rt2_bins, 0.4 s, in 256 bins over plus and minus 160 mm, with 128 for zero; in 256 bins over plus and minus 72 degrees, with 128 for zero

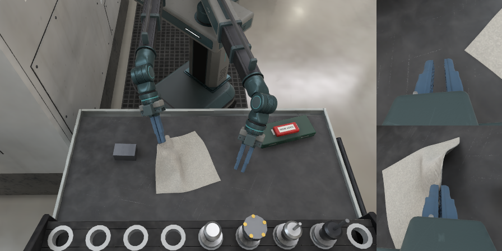R 649 479 91, 32 68 -66, 60 -68 -41, 2. L 523 746 65, 60 23 -76, 34 -94 -1, 14. Camera 971 925 996, -40 -39 -83, -70 71 0

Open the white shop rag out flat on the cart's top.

0 128 125 126 128 129 125 255 128 128 128 128 128 128 211
